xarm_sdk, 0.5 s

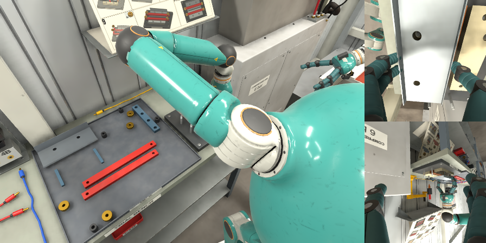R 398 -284 151, 26 79 -56, -95 31 0, 126, tips 0 -75 146, 12 74 147, -12 74 147. L 394 116 79, -3 -3 -100, 92 38 -4, 81, tips 0 51 146, 12 -47 147, -12 -47 147. Base. Camera -146 431 683, 64 -20 -74, -29 -96 0
right.set_servo_cartesian([397.7, -283.7, 151.5, 180.0, 56.2, -108.2])
right.set_gripper_position(850)
right.move_thumb(0.0, -74.9, 145.6)
right.move_index(11.5, 73.7, 146.7)
right.move_middle(-11.5, 73.7, 146.7)
left.set_servo_cartesian([394.0, 116.3, 79.4, -177.7, 0.7, 112.3])
left.set_gripper_position(544)
left.move_thumb(0.0, 50.9, 145.7)
left.move_index(11.5, -46.8, 146.7)
left.move_middle(-11.5, -46.9, 146.6)
base.move(0.0, 0.0, 0.0)

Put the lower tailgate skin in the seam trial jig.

right.set_servo_cartesian([397.7, -283.7, 151.3, 179.7, 56.2, -108.4])
right.move_index(11.5, 73.6, 146.8)
right.move_middle(-11.5, 73.6, 146.8)
left.set_servo_cartesian([394.0, 116.7, 73.8, -177.7, 0.7, 112.3])
left.set_gripper_position(443)
left.move_thumb(0.0, 32.3, 144.6)
left.move_index(11.5, -33.3, 145.9)
left.move_middle(-11.5, -33.4, 145.8)
